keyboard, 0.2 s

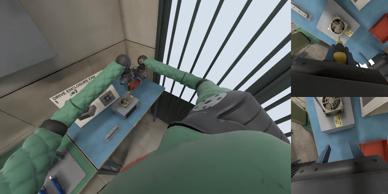R -72 609 654, -25 91 -34, -81 0 58, 60. L -129 514 514, -1 100 0, 22 0 98, 29. Base. Head -38 50. Camera 772, 0 77 64, 100 0 0

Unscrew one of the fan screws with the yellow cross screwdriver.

L> r6 x29
